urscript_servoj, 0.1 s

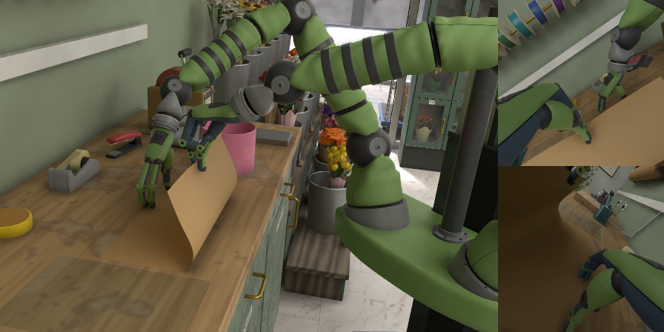R joints 20 18 5 103 19 33 -75, 619 -359 914, 3 -2 -100, 76 65 1, 87, tips 15 -10 143, 23 91 143, 6 92 144. L joints -33 32 8 93 -25 15 5, 609 -188 1056, 19 -22 -96, -64 71 -30, 0, tips 16 -29 146, 15 -43 144, 6 -36 76. Torso joints 360. Camera 1046 641 1426, -52 -77 -37, -84 54 6
servoj([0.3464, 0.3137, 0.0843, 1.8011, 0.3303, 0.5831, -1.3135]) # right
rq_move(68) # right
set_thumb([0.015, -0.010, 0.143]) # right
set_index([0.023, 0.091, 0.143]) # right
set_middle([0.006, 0.092, 0.144]) # right
servoj([-0.5746, 0.5579, 0.1325, 1.6295, -0.4369, 0.2653, 0.0941]) # left
rq_move(255) # left
set_thumb([0.016, -0.029, 0.146]) # left
set_index([0.015, -0.043, 0.144]) # left
set_middle([0.006, -0.036, 0.076]) # left
set_torso([0.360])

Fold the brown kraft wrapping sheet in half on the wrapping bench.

servoj([0.3503, 0.3163, 0.0862, 1.8029, 0.3350, 0.5815, -1.3206]) # right
set_thumb([0.016, -0.010, 0.144]) # right
set_index([0.024, 0.092, 0.144]) # right
set_middle([0.007, 0.091, 0.144]) # right
servoj([-0.6140, 0.7569, 0.1196, 1.3485, -0.4210, 0.5355, 0.0898]) # left
set_thumb([0.015, -0.042, 0.145]) # left
set_index([0.017, -0.030, 0.137]) # left
set_middle([0.007, -0.035, 0.073]) # left
